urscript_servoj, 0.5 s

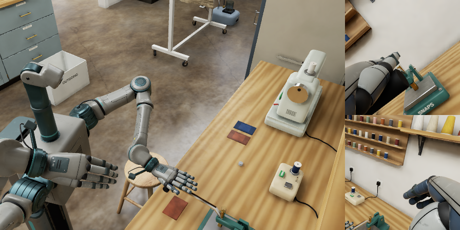R joints 170 75 79 103 -29 -105 82, 359 -241 521, 26 50 -82, 96 -2 29, 93, tips 15 -10 122, 21 103 119, 4 105 123, -13 105 119, -28 101 98. L joints 109 51 63 134 -147 -69 118, 527 29 111, 52 -19 -83, -80 24 -55, 24, tips 50 -106 74, 26 -140 92, 5 -150 97, -18 -141 93, -39 -120 82. Torso joints 781. Camera 652 -698 1148, -16 75 -65, 97 24 4
servoj([2.9596, 1.3117, 1.3737, 1.8031, -0.5099, -1.8311, 1.4330]) # right
rq_move(0) # right
set_thumb([0.015, -0.010, 0.122]) # right
set_index([0.021, 0.103, 0.119]) # right
set_middle([0.004, 0.105, 0.123]) # right
set_ring([-0.013, 0.105, 0.119]) # right
set_little([-0.028, 0.101, 0.098]) # right
servoj([1.9036, 0.8987, 1.1063, 2.3413, -2.5714, -1.1983, 2.0574]) # left
rq_move(188) # left
set_thumb([0.050, -0.106, 0.074]) # left
set_index([0.026, -0.140, 0.092]) # left
set_middle([0.005, -0.150, 0.097]) # left
set_ring([-0.018, -0.141, 0.093]) # left
set_little([-0.039, -0.120, 0.082]) # left
set_torso([0.781])

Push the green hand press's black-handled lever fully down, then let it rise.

servoj([2.9612, 1.3072, 1.3745, 1.7954, -0.5062, -1.8354, 1.4332]) # right
servoj([1.9690, 0.8934, 1.1242, 2.3351, -2.4753, -1.1869, 1.9962]) # left
rq_move(180) # left
set_thumb([0.059, -0.102, 0.075]) # left
set_little([-0.039, -0.120, 0.081]) # left
set_torso([0.779])
